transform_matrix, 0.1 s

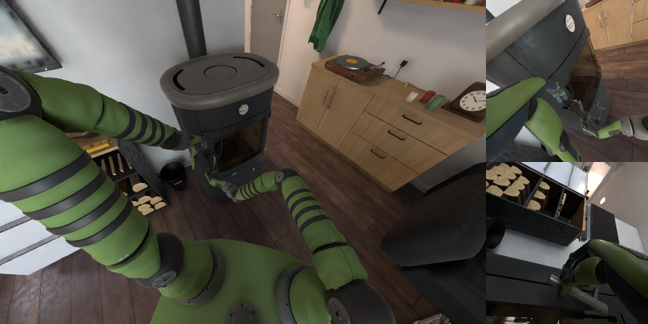R 605 333 659, 88 46 -9, -43 87 26, 12, tips 14 28 146, 24 55 143, 6 55 142. L 492 330 923, 0 0 -100, -100 0 0, 118, tips 15 27 141, 23 -110 144, 6 -110 144. Camera 46 17 1530, 60 13 -79, 21 -98 0
right matrix: -0.201 -0.426 0.882 0.605 0.187 0.867 0.461 0.333 -0.961 0.258 -0.095 0.659; gripper: 0.012; thumb: 0.014 0.028 0.146; index: 0.024 0.055 0.143; middle: 0.006 0.055 0.142
left matrix: 0.000 -1.000 -0.001 0.492 -1.000 0.000 -0.001 0.330 0.001 0.001 -1.000 0.923; gripper: 0.118; thumb: 0.015 0.027 0.141; index: 0.023 -0.110 0.144; middle: 0.006 -0.110 0.144

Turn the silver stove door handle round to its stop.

right matrix: -0.158 -0.431 0.888 0.611 0.145 0.880 0.453 0.328 -0.977 0.200 -0.076 0.657; gripper: 0.000; thumb: 0.018 0.068 0.140; index: 0.020 0.037 0.135; middle: 0.005 0.043 0.137
